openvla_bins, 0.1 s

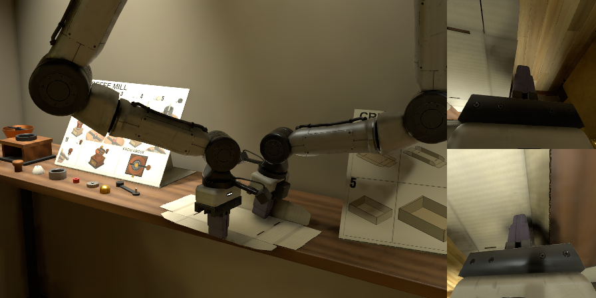R 90 148 1169, -21 90 37, 59 -19 78, 0. L -11 172 1028, -2 97 24, -59 18 -79, 0. Base. Camera 440, 2 -97 -24

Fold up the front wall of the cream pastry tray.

128 128 128 128 128 128 0 129 129 127 128 128 128 0 128 128 128
